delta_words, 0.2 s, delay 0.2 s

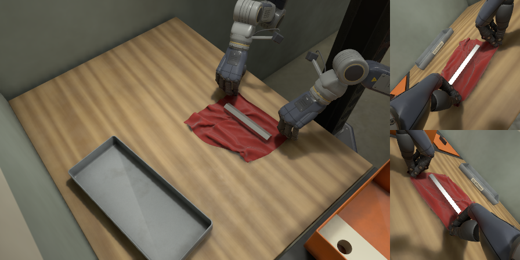R 91 733 673, 0 100 0, -43 0 -90, 0, tips 15 43 126, 22 50 126, 6 49 126, -13 47 122, -28 49 109. L 232 732 520, 1 100 0, 94 -1 35, 0, tips 15 -49 124, 23 -50 125, 7 -50 126, -13 -47 122, -27 -49 109. Base. Camera 1574, -4 81 58, 100 5 0

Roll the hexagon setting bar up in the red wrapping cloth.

R left 15 up 31 near 13 tipaway 0t504538481i496479490m499488494r500500500l500500500 L left 16 up 31 near 14 tipaway 0t505469484i496521490m498512494r500500500l500499500
